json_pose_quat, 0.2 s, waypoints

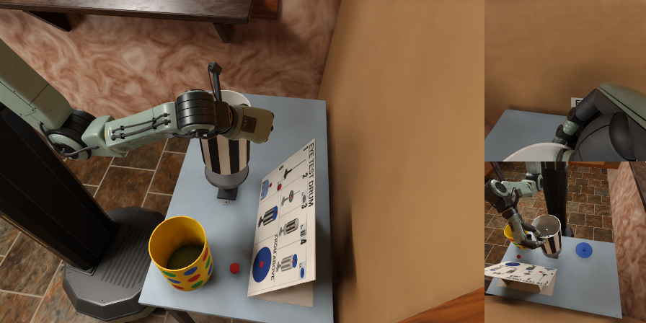R 620 215 1140, -26 65 -71, 96 14 -22, 0, tips 19 47 148, 30 62 148, 8 64 150, -14 52 67. Camera 760 -339 1715, -17 57 -80, 96 27 -1
{"arm": {"position": [0.620, 0.215, 1.140], "rotation": [0.345, -0.634, -0.673, -0.161], "gripper": 0.000, "thumb": [0.019, 0.047, 0.148], "index": [0.030, 0.062, 0.148], "middle": [0.008, 0.064, 0.150], "ring": [-0.014, 0.052, 0.067]}}

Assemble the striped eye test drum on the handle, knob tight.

{"arm": {"position": [0.619, 0.216, 1.115], "rotation": [0.347, -0.631, -0.676, -0.155], "thumb": [0.024, 0.075, 0.136], "index": [0.029, 0.056, 0.145], "middle": [0.007, 0.047, 0.141]}}
